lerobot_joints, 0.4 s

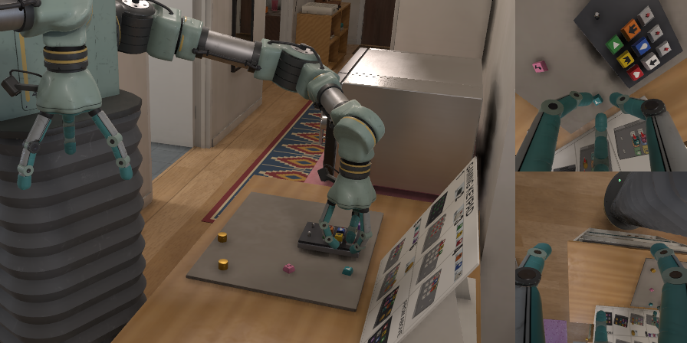R joints 109 39 -89 130 -106 110 146, 354 -144 319, 0 0 -100, 0 100 0, 142, tips 0 -82 147, 71 41 147, -71 41 147. L joints 71 48 -84 80 -130 95 107, 543 348 68, -1 -1 -100, -24 97 0, 28, tips 0 22 147, 19 -11 147, -19 -11 147. Torso joints 503. Base. Camera 1136 -648 690, -59 71 -38, 76 65 4
{"right_j1.pos": 108.6, "right_j2.pos": 39.0, "right_j3.pos": -88.6, "right_j4.pos": 130.2, "right_j5.pos": -106.5, "right_j6.pos": 110.5, "right_j7.pos": 145.7, "right_grip.pos": 100, "right_thumb_x.pos": 0.0, "right_thumb_y.pos": -81.8, "right_thumb_z.pos": 146.7, "right_index_x.pos": 70.7, "right_index_y.pos": 40.7, "right_index_z.pos": 146.7, "right_middle_x.pos": -70.8, "right_middle_y.pos": 40.7, "right_middle_z.pos": 146.7, "left_j1.pos": 70.9, "left_j2.pos": 48.0, "left_j3.pos": -84.0, "left_j4.pos": 79.8, "left_j5.pos": -129.6, "left_j6.pos": 95.3, "left_j7.pos": 107.2, "left_grip.pos": 20, "left_thumb_x.pos": 0.0, "left_thumb_y.pos": 22.3, "left_thumb_z.pos": 146.8, "left_index_x.pos": 18.9, "left_index_y.pos": -11.1, "left_index_z.pos": 146.9, "left_middle_x.pos": -19.4, "left_middle_y.pos": -11.2, "left_middle_z.pos": 146.6, "t1.pos": 502.5, "forward.pos": 0.0, "left.pos": 0.0, "turn_left.pos": 0.0}

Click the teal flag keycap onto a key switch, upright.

{"right_j1.pos": 108.6, "right_j2.pos": 39.0, "right_j3.pos": -88.5, "right_j4.pos": 130.4, "right_j5.pos": -106.4, "right_j6.pos": 110.5, "right_j7.pos": 145.9, "right_grip.pos": 100, "right_thumb_x.pos": 0.0, "right_thumb_y.pos": -81.8, "right_thumb_z.pos": 146.7, "right_index_x.pos": 70.7, "right_index_y.pos": 40.7, "right_index_z.pos": 146.8, "right_middle_x.pos": -70.7, "right_middle_y.pos": 40.7, "right_middle_z.pos": 146.8, "left_j1.pos": 69.1, "left_j2.pos": 43.6, "left_j3.pos": -83.5, "left_j4.pos": 74.1, "left_j5.pos": -130.3, "left_j6.pos": 93.0, "left_j7.pos": 108.7, "left_grip.pos": 20, "left_thumb_x.pos": 0.0, "left_thumb_y.pos": 22.2, "left_thumb_z.pos": 146.8, "left_index_x.pos": 19.2, "left_index_y.pos": -11.3, "left_index_z.pos": 147.0, "left_middle_x.pos": -19.1, "left_middle_y.pos": -11.1, "left_middle_z.pos": 147.0, "t1.pos": 502.6, "forward.pos": 0.1, "left.pos": 0.2, "turn_left.pos": 0.0}
